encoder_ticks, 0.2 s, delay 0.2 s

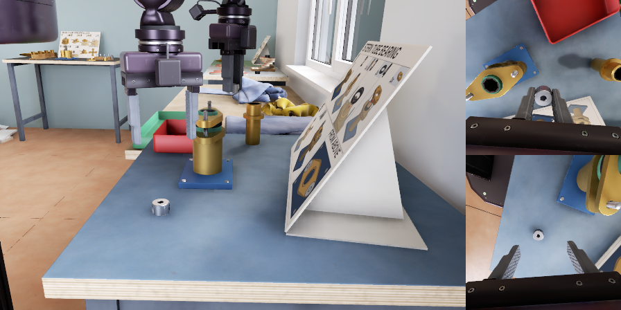R joints 109 40 -116 124 -71 4 -122, 379 -145 126, 0 0 -100, 91 40 0, 74. L joints 115 22 -118 98 -69 20 132, 485 86 171, -1 0 -100, 54 84 0, 26. Torso joints 751. Base. Camera 474 -697 273, 2 95 -31, 100 -1 2
3292,2504,726,3459,1242,2098,654,74,3352,2298,706,3162,1266,2279,3545,26,751,0,0,2048

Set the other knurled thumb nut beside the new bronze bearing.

3385,2357,758,3373,1252,2243,836,76,3279,2282,614,3013,1343,2269,3341,0,751,0,0,2048
